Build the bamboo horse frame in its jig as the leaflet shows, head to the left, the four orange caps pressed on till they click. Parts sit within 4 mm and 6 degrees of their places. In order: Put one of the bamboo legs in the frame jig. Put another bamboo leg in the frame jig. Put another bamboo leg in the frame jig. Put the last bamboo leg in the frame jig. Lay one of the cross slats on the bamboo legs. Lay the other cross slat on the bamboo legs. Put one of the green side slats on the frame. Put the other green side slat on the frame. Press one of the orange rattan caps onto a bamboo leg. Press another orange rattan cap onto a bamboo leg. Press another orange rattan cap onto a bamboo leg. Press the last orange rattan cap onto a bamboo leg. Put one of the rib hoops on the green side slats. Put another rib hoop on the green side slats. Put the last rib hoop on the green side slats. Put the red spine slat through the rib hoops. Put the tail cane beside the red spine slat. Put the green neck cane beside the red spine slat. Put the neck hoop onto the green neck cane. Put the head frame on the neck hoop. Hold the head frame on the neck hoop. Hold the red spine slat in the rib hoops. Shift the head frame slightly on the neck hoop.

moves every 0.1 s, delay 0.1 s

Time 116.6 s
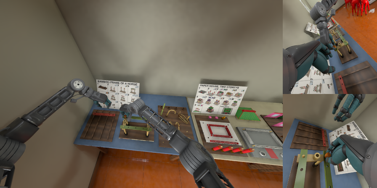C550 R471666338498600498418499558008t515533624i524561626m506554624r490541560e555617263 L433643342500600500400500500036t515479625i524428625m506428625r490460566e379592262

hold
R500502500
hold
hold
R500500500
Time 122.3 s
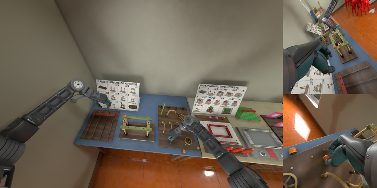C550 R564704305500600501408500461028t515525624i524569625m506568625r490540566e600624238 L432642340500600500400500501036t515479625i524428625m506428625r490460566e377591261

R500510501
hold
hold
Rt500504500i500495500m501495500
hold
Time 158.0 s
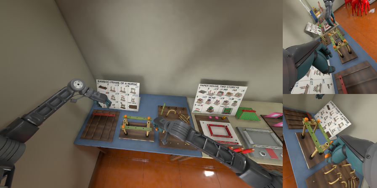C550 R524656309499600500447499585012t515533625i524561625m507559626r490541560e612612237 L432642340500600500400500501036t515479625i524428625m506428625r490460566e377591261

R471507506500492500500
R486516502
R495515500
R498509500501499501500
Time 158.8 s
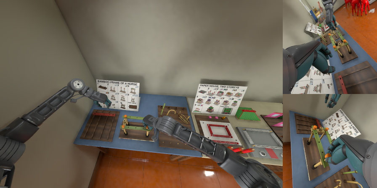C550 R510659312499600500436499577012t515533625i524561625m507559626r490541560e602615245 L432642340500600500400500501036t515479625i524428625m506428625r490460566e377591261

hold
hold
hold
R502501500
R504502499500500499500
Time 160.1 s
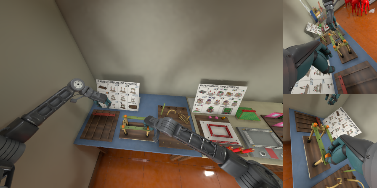C550 R512662311500600500436500577012t515533625i524561625m507559626r490541560e603615243 L432642340500600500400500501036t515479625i524428625m506428625r490460566e377591261

R499505500
R500505500
R500504500
R500503500
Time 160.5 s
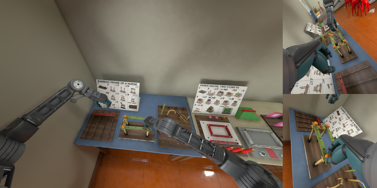C550 R512664311499600500436500577011t515533625i524561625m507559626r490541560e603616243 L432642340500600500400500501036t515479625i524428625m506428625r490460566e377591261

hold
Rt500507498
Rm500496499
Rt500508497i500497499m500496498r500500499
Rt500507498r500501498
Rt500504499i500499500m500498499r500500499
Rt500500501i499500500m500500501r500500501
Rt500498500i500503500m500503500
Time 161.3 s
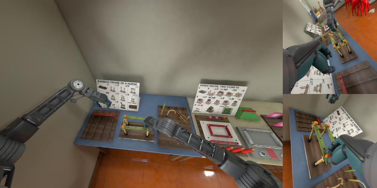C550 R512664311499600500436500577012t515533625i524561625m507560626r490542559e603616243 L432642340500600500400500501036t515479625i524428625m506428625r490460566e377591261

Rt500496500i500505500m500504500
Rt500491499i500509500m500510499r500499502
R500499500t500493499i500507500m500508499r500499504
Ri500503500m500505500r500499504
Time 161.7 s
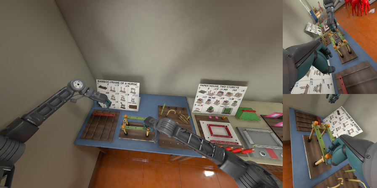C550 R512664311500600500436500577024t515527625i524567625m507566625r490541561e603616243 L432642340500600500400500501036t515479625i524428625m506428625r490460566e377591261

Rt500499500r500500504
R500496500i500499500m500499500r500500502
R500489500
R505481502500498500500r500500501
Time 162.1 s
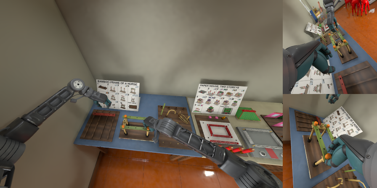C550 R512663311500600500436500577029t515525624i524569625m507569625r490540565e603616243 L432642340500600500400500501036t515479625i524428625m506428625r490460566e377591261

R512477506500493500500
R523484511500486499500
R534500516500479499500
R542512519500474500500
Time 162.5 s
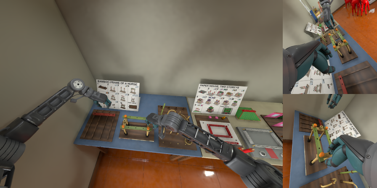C550 R518656314500600500427500568028t515525624i524569625m507568625r490540566e607611244 L432642340500600500400500501036t515479625i524428625m506428625r490460566e377591261

R545517521500472500500
R545518521500472500500
R542518520501471500500
R537522518501474501500
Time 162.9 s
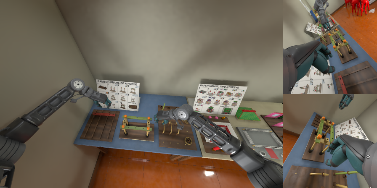C550 R537663322500600501407500536028t515525624i524569625m507568625r490540566e610607243 L432642340500600500400500501036t515479625i524428625m506428625r490460566e377591261

R529527514500480500500
R519530509500487500500
R510527504
R505522501
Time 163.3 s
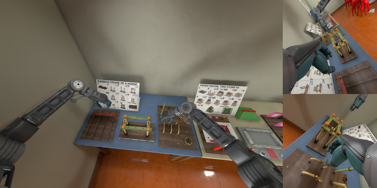C550 R547673327499600501401499512028t515525624i524569625m507568625r490540566e605610246 L432642340500600500400500501036t515479625i524428625m506428625r490460566e377591261

R502514501
R500507501
R500503500
hold
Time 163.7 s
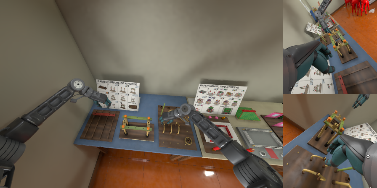C550 R548678328500600502401500512028t515525624i524569625m507568625r490540566e603612247 L432642340500600500400500501036t515479625i524428625m506428625r490460566e377591261

hold
hold
hold
R499505501499500500500
R499511501
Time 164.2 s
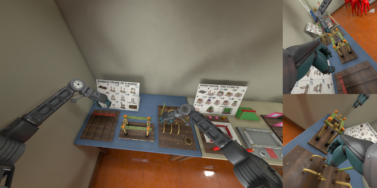C550 R548679328500600502401500512028t515525624i524569625m507568625r490540566e603612247 L432642340500600500400500501036t515479625i524428625m506428625r490460566e377591261

R499518501
R499520501499499500500e490504504
R500518500e492503503
R500512501500500500500e495502502
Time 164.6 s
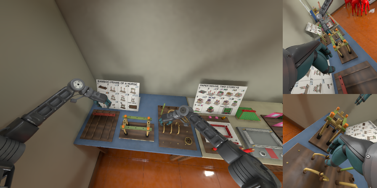C550 R548686328500600500401500511028t515525624i524569625m507568625r490540566e599614248 L432642340500600500400500501036t515479625i524428625m506428625r490460566e377591261

R500507500
hold
hold
Rt500505500i500496500m500495500
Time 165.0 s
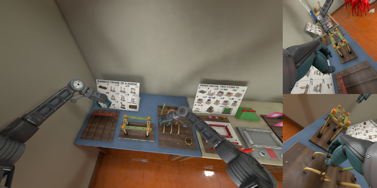C550 R548688328500600500401500512028t515525624i524569625m507568625r490540566e598615248 L432642340500600500400500501036t515479625i524428625m506428625r490460566e377591261

hold
Rt500505500i500496500
Rt500504500i500495500m500495500
Rt500504500m500495500
